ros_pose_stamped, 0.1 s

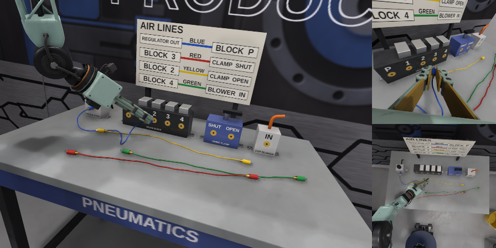R 940 -77 955, 64 -49 -59, -60 -80 1, 13. Camera 271 -383 1241, 90 20 -38, 26 -96 11
pose: {position: {x: 0.9404, y: -0.0766, z: 0.9546}, orientation: {x: 0.848, y: -0.278, z: 0.426, w: 0.146}}
gripper: {position: 0.0135}

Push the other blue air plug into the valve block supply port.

pose: {position: {x: 0.9454, y: -0.0451, z: 0.9527}, orientation: {x: 0.870, y: -0.210, z: 0.434, w: 0.103}}
gripper: {position: 0.0000}
